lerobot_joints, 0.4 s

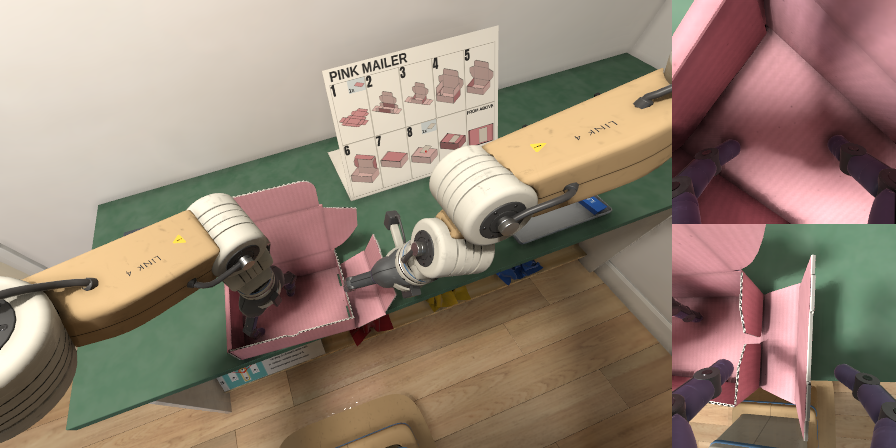R joints 90 30 -113 117 -54 -28 -93, 379 -151 90, 31 21 -93, -7 -97 -24, 89, tips 0 -53 146, 0 53 146. L joints 81 -14 -117 49 -65 6 -74, 420 46 19, 4 3 -100, 62 -78 0, 77, tips 0 47 146, 0 -47 147. Torso joints 553. Base. Camera 179 -48 610, 55 -12 -83, -31 -95 -7
{"right_j1.pos": 90.0, "right_j2.pos": 29.6, "right_j3.pos": -113.5, "right_j4.pos": 117.4, "right_j5.pos": -53.9, "right_j6.pos": -28.0, "right_j7.pos": -93.3, "right_grip.pos": 70, "right_thumb_x.pos": 0.0, "right_thumb_y.pos": -52.7, "right_thumb_z.pos": 145.7, "right_index_x.pos": 0.0, "right_index_y.pos": 52.6, "right_index_z.pos": 146.1, "left_j1.pos": 80.5, "left_j2.pos": -14.0, "left_j3.pos": -117.4, "left_j4.pos": 48.9, "left_j5.pos": -65.0, "left_j6.pos": 5.6, "left_j7.pos": -74.3, "left_grip.pos": 61, "left_thumb_x.pos": 0.0, "left_thumb_y.pos": 46.9, "left_thumb_z.pos": 146.1, "left_index_x.pos": 0.0, "left_index_y.pos": -46.6, "left_index_z.pos": 146.5, "t1.pos": 553.1, "forward.pos": 0.0, "left.pos": 0.0, "turn_left.pos": 0.0}

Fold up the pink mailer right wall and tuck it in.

{"right_j1.pos": 78.9, "right_j2.pos": 53.3, "right_j3.pos": -110.4, "right_j4.pos": 115.8, "right_j5.pos": -21.9, "right_j6.pos": -15.4, "right_j7.pos": -123.7, "right_grip.pos": 71, "right_thumb_x.pos": 0.0, "right_thumb_y.pos": -53.2, "right_thumb_z.pos": 145.7, "right_index_x.pos": 0.0, "right_index_y.pos": 52.7, "right_index_z.pos": 146.1, "left_j1.pos": 79.9, "left_j2.pos": -13.0, "left_j3.pos": -117.1, "left_j4.pos": 50.3, "left_j5.pos": -63.6, "left_j6.pos": 4.1, "left_j7.pos": -73.7, "left_grip.pos": 49, "left_thumb_x.pos": 0.0, "left_thumb_y.pos": 47.3, "left_thumb_z.pos": 145.5, "left_index_x.pos": 0.0, "left_index_y.pos": -40.8, "left_index_z.pos": 147.6, "t1.pos": 553.4, "forward.pos": 0.0, "left.pos": 0.0, "turn_left.pos": 0.0}
